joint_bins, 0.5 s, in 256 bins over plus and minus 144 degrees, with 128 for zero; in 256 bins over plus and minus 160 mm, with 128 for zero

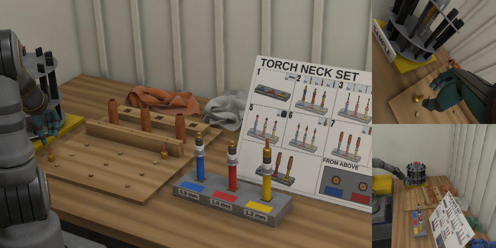R joints -46 1 -4 126 -41 25 61, 391 244 84, 0 0 -100, 97 24 0, 30, tips 12 18 105, 18 61 106, 4 61 105. Torso joints 470. Base. Camera -610 -789 792, 76 47 -45, 51 -86 -5

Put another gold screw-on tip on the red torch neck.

128 128 128 128 128 128 128 92 128 128 128 128 128 128 128 128 128 128 128 128 128
